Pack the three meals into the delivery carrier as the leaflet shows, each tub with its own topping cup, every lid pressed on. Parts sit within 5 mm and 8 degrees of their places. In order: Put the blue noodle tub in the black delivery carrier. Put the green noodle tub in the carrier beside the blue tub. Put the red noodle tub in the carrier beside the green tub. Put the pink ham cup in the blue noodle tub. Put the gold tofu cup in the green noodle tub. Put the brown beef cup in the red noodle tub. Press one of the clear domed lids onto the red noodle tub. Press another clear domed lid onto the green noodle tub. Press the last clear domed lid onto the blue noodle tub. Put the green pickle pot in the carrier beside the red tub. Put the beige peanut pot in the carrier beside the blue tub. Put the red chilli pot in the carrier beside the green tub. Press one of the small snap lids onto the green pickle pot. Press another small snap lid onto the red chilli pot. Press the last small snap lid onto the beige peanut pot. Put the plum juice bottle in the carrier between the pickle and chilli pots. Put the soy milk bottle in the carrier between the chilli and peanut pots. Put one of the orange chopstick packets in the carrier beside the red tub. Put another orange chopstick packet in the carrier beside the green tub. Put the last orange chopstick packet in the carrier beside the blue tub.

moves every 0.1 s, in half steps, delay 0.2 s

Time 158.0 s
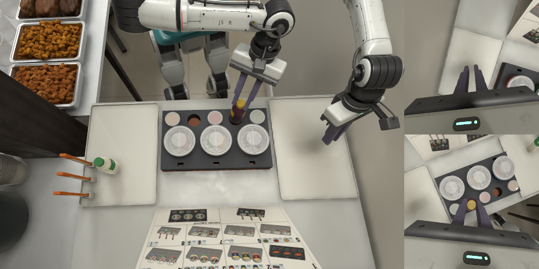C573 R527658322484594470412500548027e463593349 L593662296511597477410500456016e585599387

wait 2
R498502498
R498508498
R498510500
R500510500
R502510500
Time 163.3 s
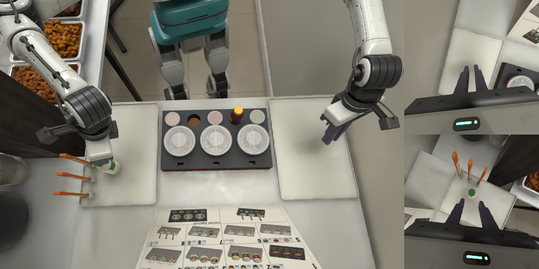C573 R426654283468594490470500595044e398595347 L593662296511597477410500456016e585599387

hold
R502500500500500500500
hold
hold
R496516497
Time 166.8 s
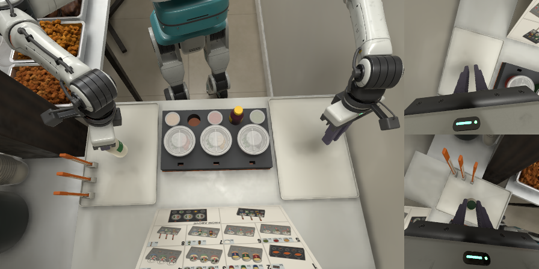C573 R431652294467594490472501596027e395593349 L593662296511597477410500456016e585599387

R578484565e542456501
R583484557e554454501
R588482550e565460498
R591480542e574458502
R595480531e582464503
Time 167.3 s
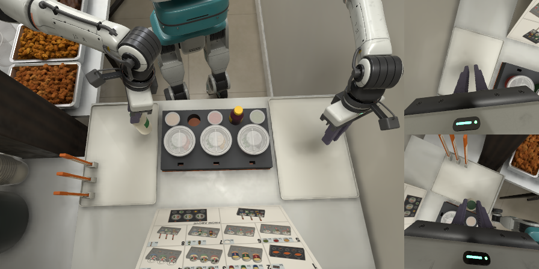C573 R451648312467594490472500596027e405583349 L593662296511597477410500456016e585599387

R598480523e587478499
R598488519e589492498
R593504516e588492503
R573538512e572498505
R548564506e547514496
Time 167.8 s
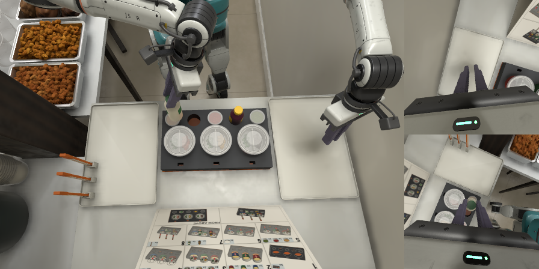C573 R477643320467594491472500596027e428576349 L593662296512597477410500456016e585599387

R520566503e522522489
R504550501
R500524500
hold
R500500500
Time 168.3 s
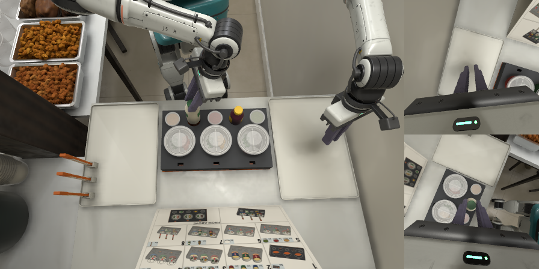C573 R489657322467594490472500596026e440579348 L593662296511597477410500456016e585599387

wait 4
R502502502
R502506502
R500510500
R500510500
R500510500
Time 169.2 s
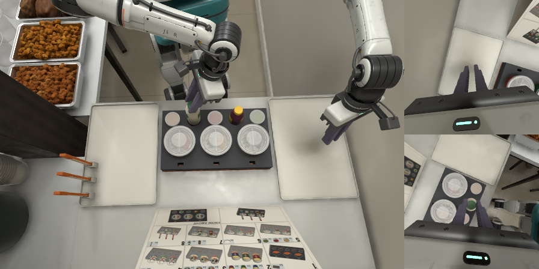C573 R489658322467594491472500596026e440579347 L593662296511597477410500456016e585599387

R500510500
R500512500
R500512500
R500510500
R500510500
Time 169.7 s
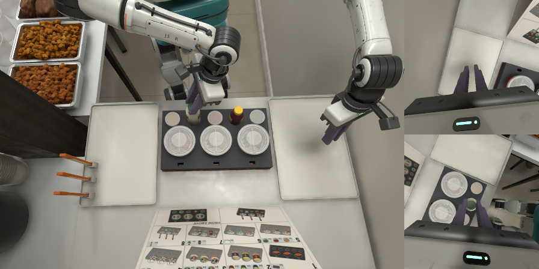C573 R489662322467594490472500596026e440581347 L593662296511597477410500456016e585599387

R500510500
R500510502
R500510502
R500510500
R500510500
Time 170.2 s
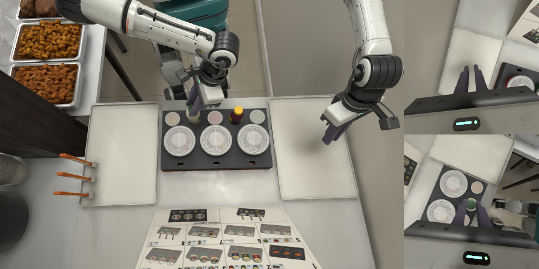C573 R489665322467594491472500596026e440582346 L593662296511597477410500456016e585599387

R502510500
R502510500
R500510500
R500510500500500500514
R500508500
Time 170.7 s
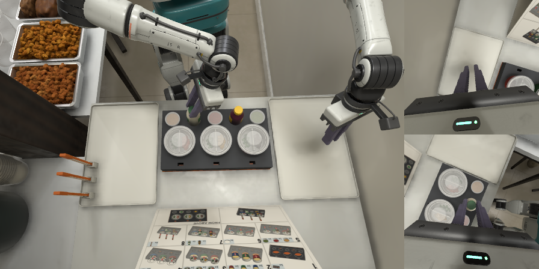C573 R489668322467594490472500596026e441584345 L593662296511597477410500456016e585599387

hold
hold
hold
hold
R498476500
R494452499500498500500e490472513
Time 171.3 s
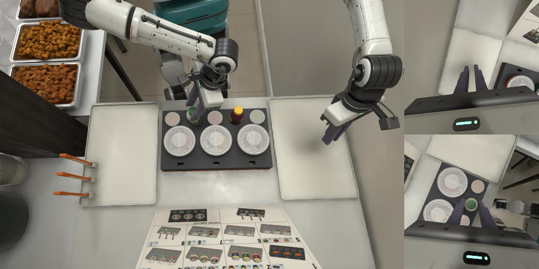C573 R489670322467594490472500596040e441585345 L593662296511597477410500456016e585599387

R467448490498486502500
R436458480497474508495
R417476473497468510500
R411492470497466510500
R411498468497464510500e418492511
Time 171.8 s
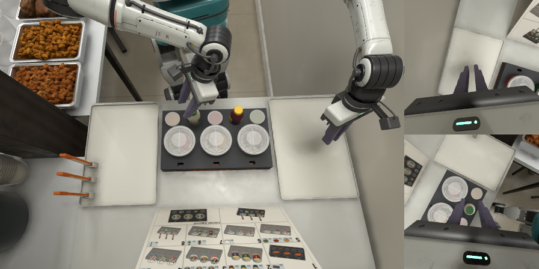C573 R482660320466593486462501593041e434579347 L593662296511597477410500456016e585599387

R411498468495464509500e415494517
R411496470493464507500e409500520
R411498470493464507500e406506526
R411498468493464509500e400526525
R413498468493464509500e391548528
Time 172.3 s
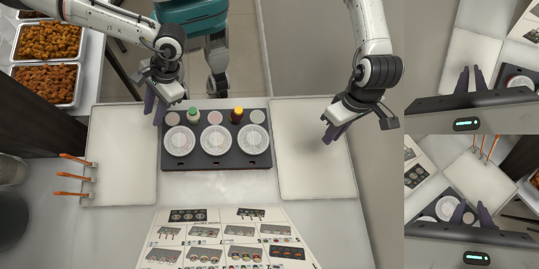C573 R457658311467589469433501574036e410577351 L593662296511597477410500456016e585599387

R413498469493464507500e389566534
R413498470491464505500
R413498470491464505500e397570563
R415496471491464505500e406584570
R415498469491464505500e417588578
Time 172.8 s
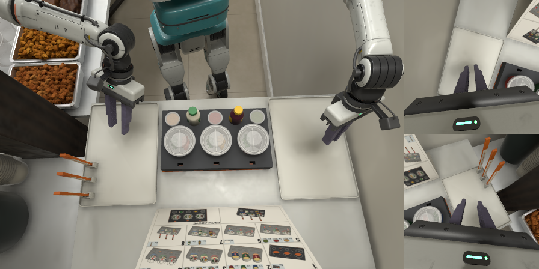C573 R433658303476585453412501547036e380591361 L593662296511597477410500456016e585599387

R413498468489464505500e430584588
R415496471490464503500
R421498473490464503500
R436500478492472503500
R456498484494482501500
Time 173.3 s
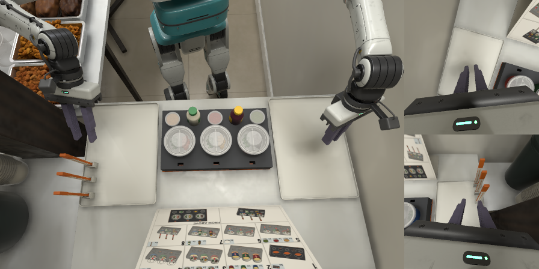C573 R410657295492579440401501513036e358614383 L593662296511597477410500456016e585599387

R477498493496490501500
hold
hold
hold
hold
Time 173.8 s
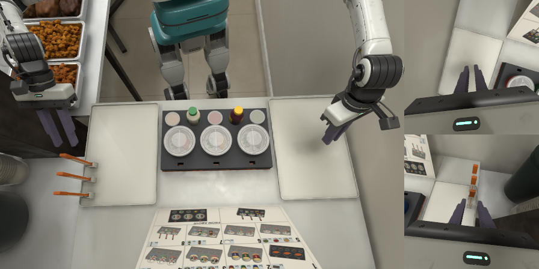C573 R399657291502576435400500497035e355624393 L593662296511597477410500456016e585599387

R501514490502500500500
R503528478
R502538470
R502540470
R500534472
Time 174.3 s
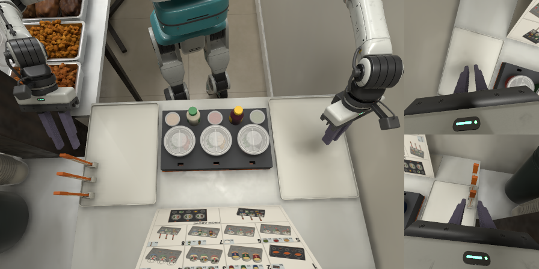C573 R400659290502577436400500497035e355622392 L593662296511597477410500456016e585599387

R501530476
R501524480
R500520484
R499512490
hold
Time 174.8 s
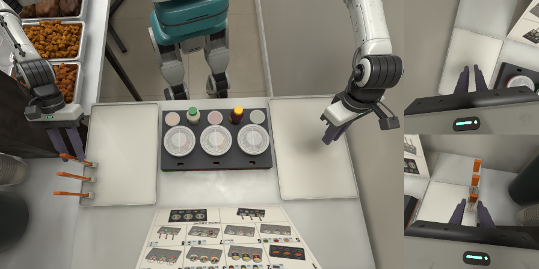C573 R400669282502577436400500498035e357618387 L593662296511597477410500456016e585599387

hold
R502500500500500500477
hold
R500500500
hold
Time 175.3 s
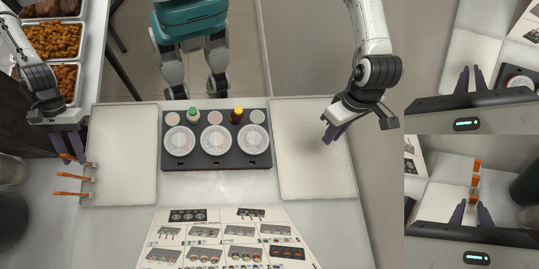C573 R400670280501577436400500498035e357618386 L593662296511597477410500456016e585599387

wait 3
R500500500500500500495
hold
hold
R500474500
R502446500
R508420501
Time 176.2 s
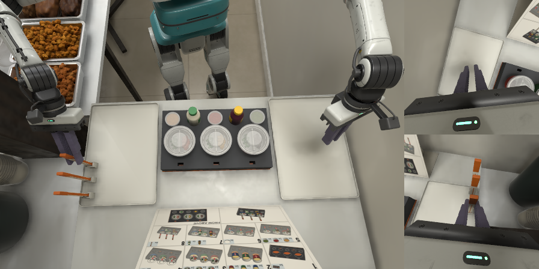C573 R400670280501577436400500498017e357618386 L593662296511597477410500456016e585599387

R520406499
R553420499
R585446501
R603472501
R609488500
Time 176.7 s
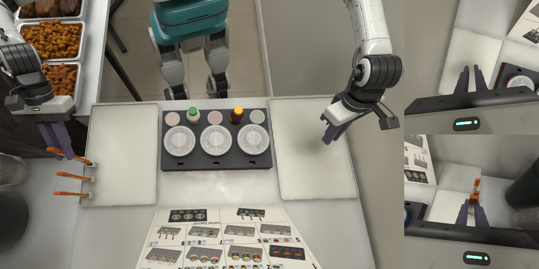C573 R406651280502577436400500497017e359613381 L593662296512597477410500456016e585599387

R609494500
R611494500
R611494500
R611494500e574456443
R611494500e579456448
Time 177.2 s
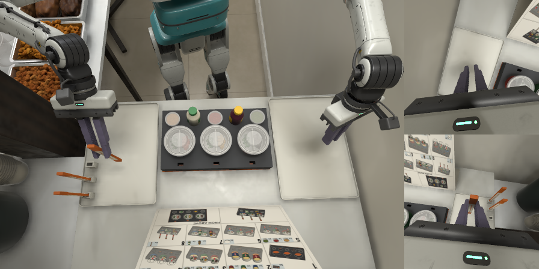C573 R435646280501577436400499498017e372600365 L593662296512597477410500456016e585599387

R611494500e583464452
R611494500e589474455
R611494500e594476462
R611494500e597478468
R611492500
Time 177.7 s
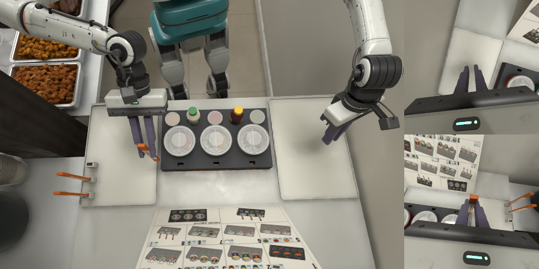C573 R466644280501577436400499498017e395590350 L593662296512597477410500456016e585599387

R611492500
R611494500
R611494500e604496493
R611494502e607498502
R611492502e608506508
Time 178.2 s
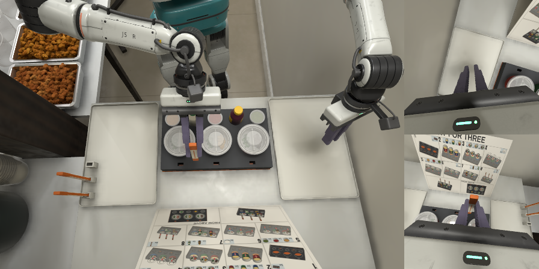C573 R493643281501577436400500498017e423586343 L593662296512597477410500456016e585599387

R611494500e609514514
R609500498e612520521
R605510500e609530528
R585542499e588542524
R559570498
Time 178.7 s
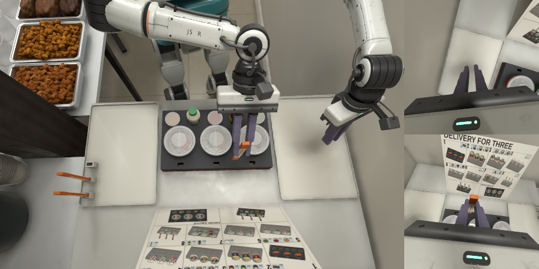C573 R527642281501578437400500498017e455589346 L593662296512597477410500456016e585599387

R529572496
R506558499
R498530500
hold
hold
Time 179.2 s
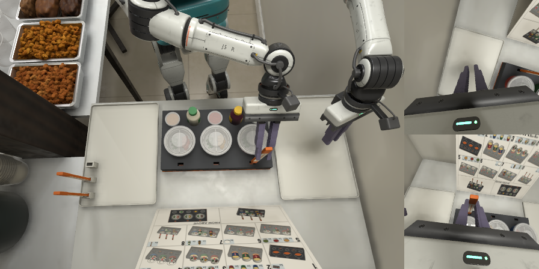C573 R541657281501577436400500498017e469600350 L593662296511597477410500456016e585599387

hold
hold
R500502498
hold
R500506498
R500508498
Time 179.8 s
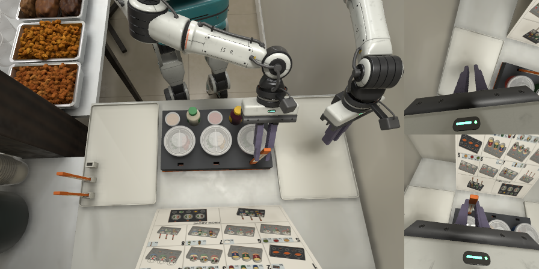C573 R540658281501577436400500498017e469600349 L593662296511597477410500456016e585599387

R500510500
R500510500
R500512500
R500512500
R500512500
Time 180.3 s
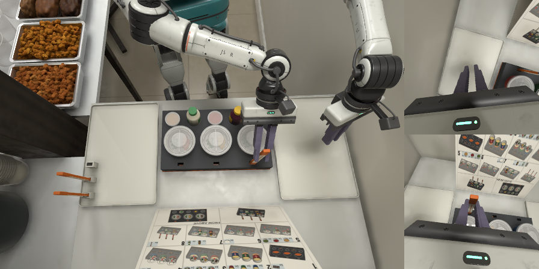C573 R540660281501577436400500498017e469602349 L593662296511597477410500456016e585599387

R500512500
R500512500
R500512500
R500510500
R500510500
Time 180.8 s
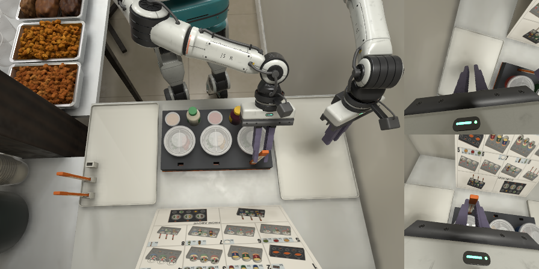C573 R540664281501577436400500498017e469603349 L593662296511597477410500456016e585599387

R500512500
R500512500
R500512498
R500512498
R500512500
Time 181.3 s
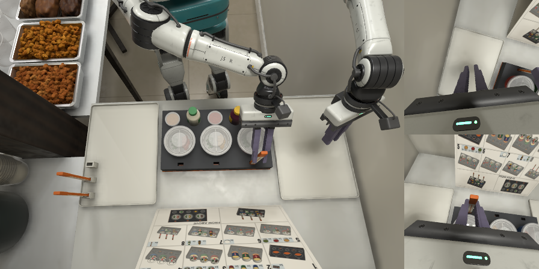C573 R540667281501577436400500498017e469605348 L593662296511597477410500456016e585599387

R500510500498500500515
R500506498
R500502498
hold
R500502500
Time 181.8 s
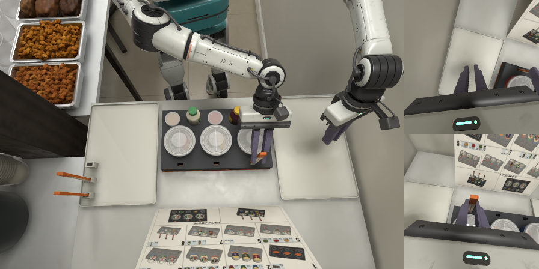C573 R540669281501577436400500498017e469606348 L593662296511597477410500456016e585599387

hold
hold
hold
hold
hold
